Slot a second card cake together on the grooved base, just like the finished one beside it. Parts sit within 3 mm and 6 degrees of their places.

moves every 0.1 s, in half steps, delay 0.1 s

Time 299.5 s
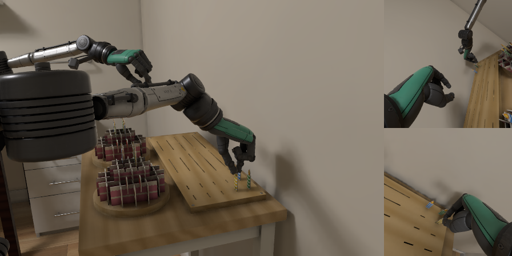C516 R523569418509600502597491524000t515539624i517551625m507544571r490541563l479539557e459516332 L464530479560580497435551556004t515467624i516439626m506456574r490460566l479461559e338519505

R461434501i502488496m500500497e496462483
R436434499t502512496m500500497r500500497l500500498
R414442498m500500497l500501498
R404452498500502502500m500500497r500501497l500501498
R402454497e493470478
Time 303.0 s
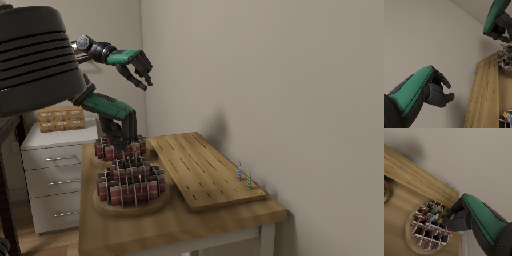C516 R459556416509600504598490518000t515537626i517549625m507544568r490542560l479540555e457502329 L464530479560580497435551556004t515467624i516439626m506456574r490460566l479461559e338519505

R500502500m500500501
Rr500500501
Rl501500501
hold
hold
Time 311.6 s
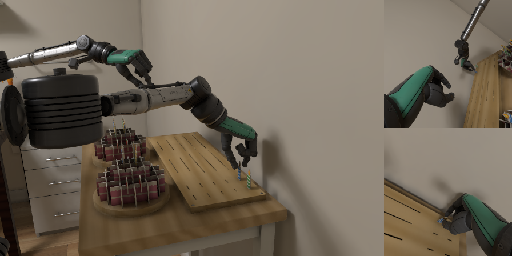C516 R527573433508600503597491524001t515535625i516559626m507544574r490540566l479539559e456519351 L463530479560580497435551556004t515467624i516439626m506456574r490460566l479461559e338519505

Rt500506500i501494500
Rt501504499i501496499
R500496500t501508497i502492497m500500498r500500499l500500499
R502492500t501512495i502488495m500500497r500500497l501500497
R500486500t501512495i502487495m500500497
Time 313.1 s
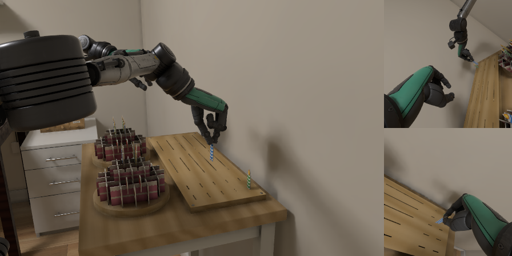C516 R506554425510599504597490523000t515542624i517553626m507544564r490541557l479540552e458507334 L464530479561580497435551556004t515467624i516439626m506456574r490460566l479461559e338519505

R395474465500502502500
R398476463e494478466
R400478464r499501499l500501500e492476473
R409482466497502503500e492478480
R424490472e494482482
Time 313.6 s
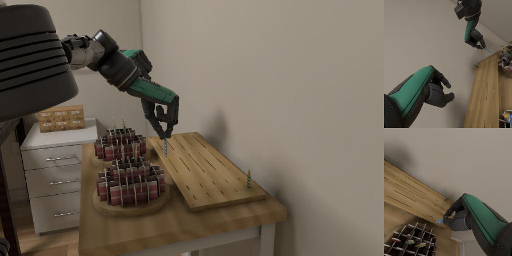C516 R480548416510599504597490522000t515542624i517553626m507545562r490542556l478541551e457502322 L464530479560580497435551556004t515467624i516439626m506456574r490460566l479461559e338519505

R447510479500502502500e497496493
R470520489e500504500
R487520495e502508500
R496508499e501506502
Rt503512495r500501500
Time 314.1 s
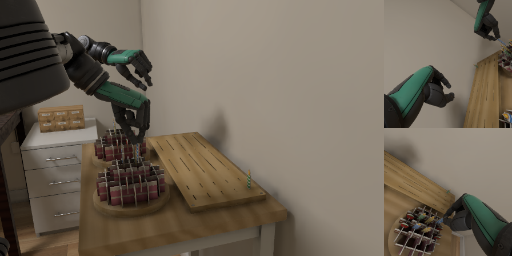C516 R468549411509599504597490521000t515542624i517553626m507545562r490542556l478542551e456500320 L464530479560580497435551556004t515467624i516439626m506456574r490460566l479461559e338519505

hold
R500498500t503510496i501489496
R497506497500502500500t503508498i501491497
R493512496500504498500t502506498i500493497m500500501
R494514499500504498500t502506498i500494498m500500502r500500501l501499501
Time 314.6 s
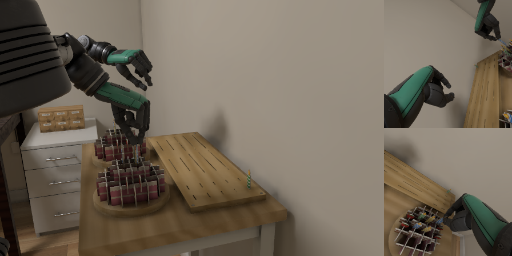C516 R467550411509600504597490520000t515541624i517553626m507545562r490543556l478542551e457501320 L464530479560580497435551556004t515467624i516439626m506456574r490460566l479461559e338519505

R498514500t502505498i501495498m500500503r500499502l501499502
R500514500t502505499i501496499r500499502
R498512500t501504499m500499503r500499502l500499502
R498512500i500496499r500499502l500499502
R500512500m500499502
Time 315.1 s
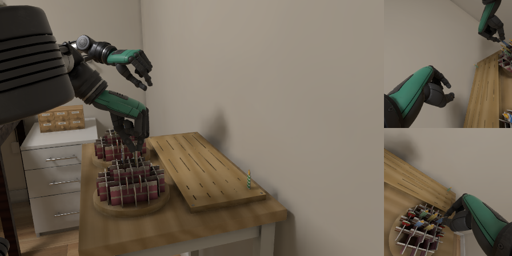C516 R467554411510599504598490518000t516541625i517554626m507544566r490542559l478541553e457503321 L464530479560580497435551556004t515467624i516439626m506456574r490460566l479461559e338519505

R500512500m500500502r500500502l501500502
R500510498
Rt501503499r500500501
R500500500m500500501
Ri501496499
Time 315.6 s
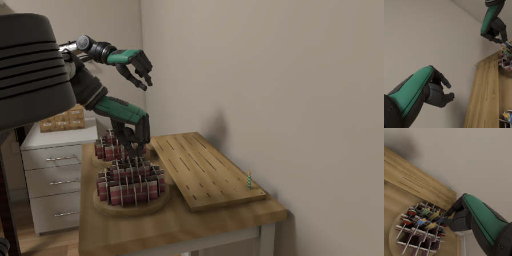C516 R467557411510599504598490518000t516540625i516554626m507544569r490541561l479540556e457504321 L464530479560580497435551556004t515467624i516439626m506456574r490460566l479461559e338519505

hold
Rr500500501
hold
R502500500
hold
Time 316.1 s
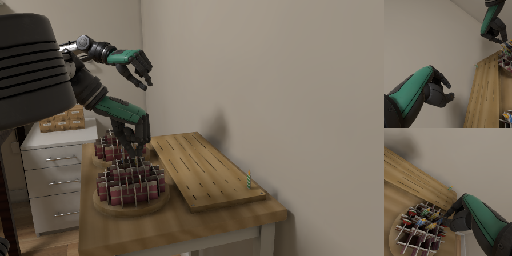C516 R467557411510599504598490518000t516540625i517554626m507544569r490541562l479540556e457504321 L463530479560580497435551556004t515467624i516439626m506456574r490460566l479461559e338519505

hold
hold
Rt500502499i500498499
Rt500499500i500499500
Ri500501500
Rt500498500i500502500
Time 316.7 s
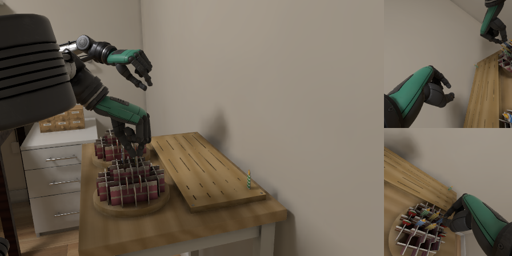C516 R467557411510599504598490518000t515539624i516554626m507544569r490541562l479540556e457504321 L463530479560580497435551556004t515467624i516439626m506456574r490460566l479461559e338519505

Rt500498500i500503500
Rt500498500i499506500
Rt500496500i499509500m500500502r500500501l500500501
Rt500497500m500500503r500500502l500500502
Rt500499500i499504499m500500503r500499503
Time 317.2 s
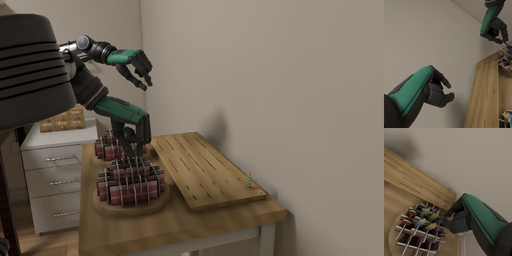C516 R467557411510599504598490518000t515536625i516556627m507544570r490541562l479540556e457504321 L463530479560580497435551556004t515467624i516439626m506456574r490460566l479461559e338519505

Ri500500499l500500502
R500488500m500500502
R500466500r500500501l500499501
R504440499e491468496
R512420501
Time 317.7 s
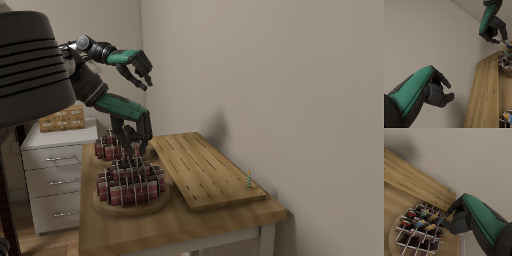C516 R467554411510599504598490518002t515535625i516559625m507544574r490540566l478540559e457503321 L464530479560580497435551556004t515467624i516439626m506456574r490460566l479461559e338519505

R535428506l501500501
R573470511498498500500
R602504514498496500500
R612520514e506518508
R609524516500498500500e507520514
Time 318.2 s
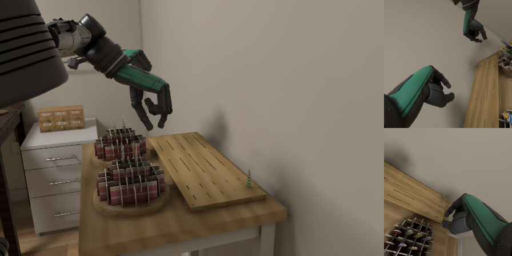C516 R481542413510599503597490520002t515535625i516559625m507544574r490540566l479539560e456500321 L463530479560580497435551556004t515467624i516439626m506456574r490460566l479461559e338518505

R607526517500496500500e508526518
R607526515e506520526
R607528515500496500500
R609526516
R609530516
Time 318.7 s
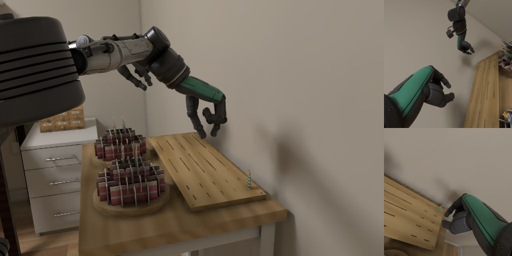C516 R509548417508600502597492523002t515535625i516559625m507544574r490540566l479539560e458505328 L463530479561580498435551556004t515467624i516439626m506456574r490460566l479461559e338519505

R593542514500498498500
R568564510
R540576505e500534525
R516574502
R502562500
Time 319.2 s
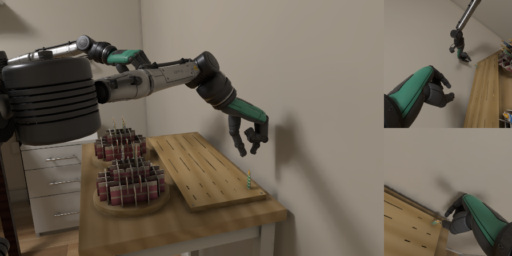C516 R530562420507600502597492524002t515535625i516559625m507544574r490540566l479539560e458514340 L464530479560580497435551556004t515467624i516439626m506456574r490460566l479461559e338519505

R498548500
R500530500
hold
hold
hold
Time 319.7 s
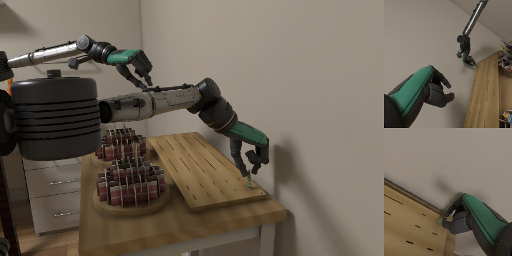C516 R531573420508600502597492524002t515535625i516559625m507544574r490540566l479539560e459519340 L464530479560580497435551556004t515467624i516439626m506456574r490460566l479461559e338519505

hold
Rt500504500i500498501
Rt500506500i500496501
Rt500506500i500495500
Rt500504499i501494499
Rt500506498i501493498m500500499r500500499l500500499
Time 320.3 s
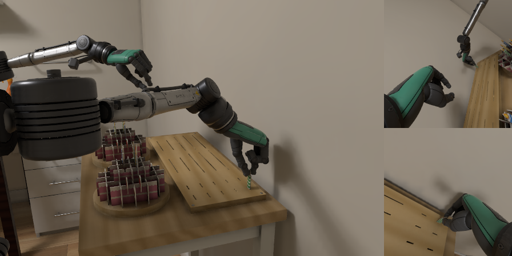C516 R531572420508600502597491524000t515540625i516555626m507544574r490540566l479539560e459519340 L464530479560580497435551556004t515467624i516439626m506456574r490460566l479461559e338519505

R500496500t501510496i502489496m500500497r500500497l500500497
R500492500t501513495i502487495
R500486500m500500497r500500497l501500497
R500482500500498500500m500500497r500500497
R500472500m500500497l501500498
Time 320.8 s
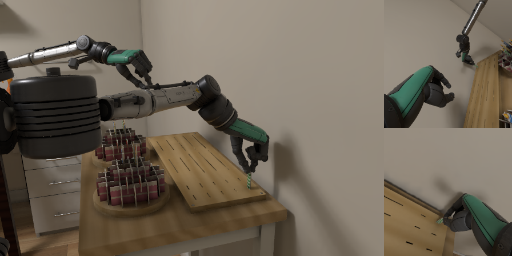C516 R531570420508600502597491524000t515541624i516553626m507544571r490540563l479539556e459518340 L464530479560580497435551556004t515467624i516439626m506456574r490460566l479461559e338519505

R498458500m500500497r500500497l500500498
R493434496e498466491
R483418494m500500497r500501497l500500498e497456485
R461418491500502500500
R437428489t502512496m500500497r500501498l500501498
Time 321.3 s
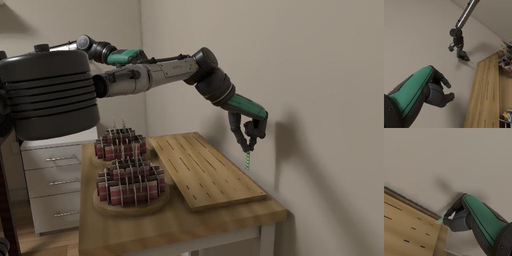C516 R528555420509600502596491525000t515541624i516553626m507544566r490541559l479540553e458512338 L464530479561580497435551556004t515467624i516439626m506456574r490460566l479461559e338519505

R419444487
R409456487e496468456
R403466485500502502500m500501498r499501499l500501499e493468459
R401470485
R401470485500502502500
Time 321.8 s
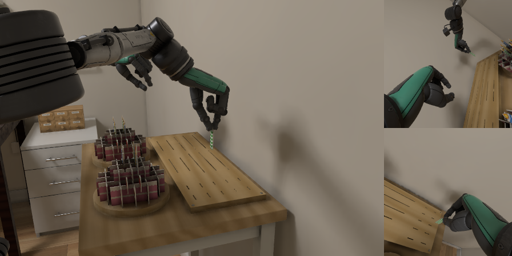C516 R506543416509600503597491523000t515541624i516553626m507545563r490542557l478541551e458503326 L464530479560580497435551556004t515467624i516439626m506456574r490460566l479461559e338519505

R399474482r500501499
R399472484500502502500e493476478
R399474484e490474483
R398476486500502502500e490474489
R398486486e492480498
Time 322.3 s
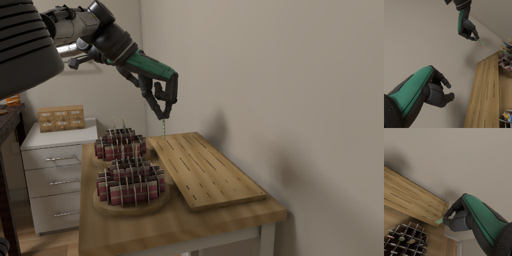C516 R480535412509600503597490522000t515541624i516553626m507545562r490543556l478541551e455497319 L463530479560580497435551556004t515467624i516439626m506456574r490460566l479461559e338519505

R407510486e496488501
R421536487
R450554492500502502500
R480564497
R496556499
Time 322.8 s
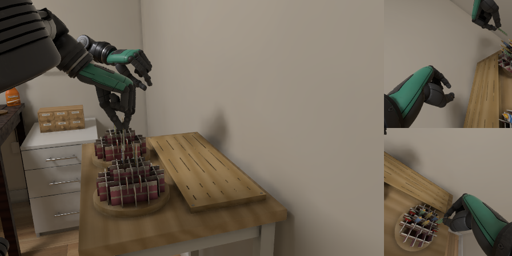C516 R461542409509600503597490521000t515541624i516553626m507545562r490543556l478541551e455496319 L463530479561580497435551556004t515467624i516439626m506456574r490460566l479461559e338519505

R500542500500500502500
R498522500
hold
hold
hold
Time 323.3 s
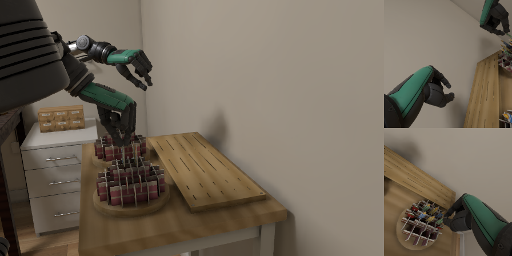C516 R460550409508600503597491521000t515541624i516553626m507545562r490543556l478541551e456500320 L463530479561580497435551556004t515467624i516439626m506456574r490460566l479461559e338519505

R500502500499498498500t502510496i502489496
R498506500499496494500t502508497i501491497
R498510500499496494500t502507498i501493498m500500501
R499510498t502505498i501494498m500500502r500500501l500500501
R499512498t501505499i501495498m500499503r500500502
R500512500t501504499m500499503r500499503l501499502e500498502
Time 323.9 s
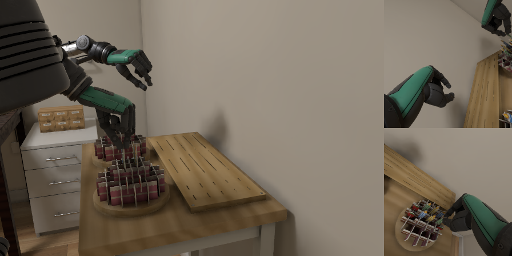C516 R460552409511599502597488523000t516541624i516553626m507545563r490543556l478541551e456500320 L463530479560580497435551556004t515467624i516439626m506456574r490460566l479461559e338519505

R500514500i501496499m500499503l501499502
R500512500r500499502l501499502
R498512500t501504499i500496499m500500502r500500502l500500502
R498508500r500500502l500500502
R500504500m500500502
